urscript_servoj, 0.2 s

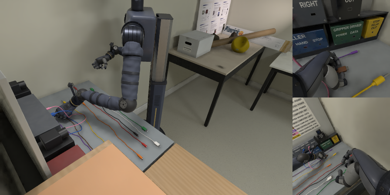R joints -34 7 4 132 62 -56 10, 319 -84 161, 0 87 -50, 100 1 0, 13, tips 17 27 107, 17 67 108, 6 43 74, -10 40 66, -21 39 59. L joints 0 32 -29 99 -10 -52 101, 512 244 5, 36 -35 -86, -70 -71 0, 15, tips 17 -26 107, 17 -68 108, 6 -44 74, -10 -40 66, -21 -39 60. Torso joints 762. Base. Camera 58 1108 786, -7 -80 -59, -100 4 6
servoj([-0.5856, 0.1230, 0.0719, 2.3055, 1.0893, -0.9861, 0.1700]) # right
rq_move(219) # right
set_thumb([0.017, 0.027, 0.107]) # right
set_index([0.017, 0.067, 0.108]) # right
set_middle([0.006, 0.043, 0.074]) # right
set_ring([-0.010, 0.040, 0.066]) # right
set_little([-0.021, 0.039, 0.059]) # right
servoj([0.0020, 0.5527, -0.5027, 1.7341, -0.1738, -0.9032, 1.7568]) # left
rq_move(215) # left
set_thumb([0.017, -0.026, 0.107]) # left
set_index([0.017, -0.068, 0.108]) # left
set_middle([0.006, -0.044, 0.074]) # left
set_ring([-0.010, -0.040, 0.066]) # left
set_little([-0.021, -0.039, 0.060]) # left
set_torso([0.762])
set_base([0.000, 0.000, 0.0000])

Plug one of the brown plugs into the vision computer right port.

servoj([-0.5847, 0.1227, 0.0714, 2.3053, 1.0882, -0.9865, 0.1709]) # right
set_index([0.018, 0.068, 0.108]) # right
set_middle([0.006, 0.044, 0.074]) # right
servoj([0.0024, 0.5597, -0.5062, 1.7186, -0.1605, -0.8702, 1.7520]) # left
set_little([-0.020, -0.039, 0.060]) # left
set_base([0.000, 0.000, 0.0002])
